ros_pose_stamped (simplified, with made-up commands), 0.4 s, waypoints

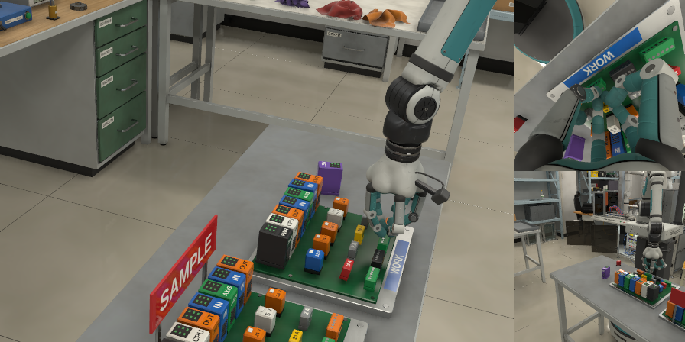R 364 261 56, 0 0 -100, 100 0 0, 2, tips 0 -8 146, 26 -9 109, 6 6 147, -8 6 147, -25 -8 108. Base. Camera 301 1332 685, 25 -85 -46, -94 -32 8
pose: {position: {x: 0.3642, y: 0.2613, z: 0.0560}, orientation: {x: -0.707, y: -0.707, z: -0.001, w: 0.001}}
gripper: {position: 0.0018}
thumb: {thumb_x: 0.0000, thumb_y: -0.0080, thumb_z: 0.1461}
index: {index_x: 0.0256, index_y: -0.0085, index_z: 0.1087}
middle: {middle_x: 0.0063, middle_y: 0.0062, middle_z: 0.1468}
ring: {ring_x: -0.0077, ring_y: 0.0062, ring_z: 0.1469}
little: {little_x: -0.0254, little_y: -0.0084, little_z: 0.1081}
base: {forward: 0.0000, left: 0.0000, turn_left: 0.000}

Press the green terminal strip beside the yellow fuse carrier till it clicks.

pose: {position: {x: 0.3643, y: 0.2521, z: 0.0378}, orientation: {x: -0.707, y: -0.707, z: 0.000, w: -0.001}}
gripper: {position: 0.0001}
thumb: {thumb_x: 0.0000, thumb_y: -0.0081, thumb_z: 0.1471}
index: {index_x: 0.0257, index_y: -0.0087, index_z: 0.1089}
middle: {middle_x: 0.0048, middle_y: 0.0063, middle_z: 0.1466}
ring: {ring_x: -0.0056, ring_y: 0.0062, ring_z: 0.1467}
little: {little_x: -0.0255, little_y: -0.0079, little_z: 0.1087}
base: {forward: 0.0001, left: 0.0000, turn_left: 0.000}
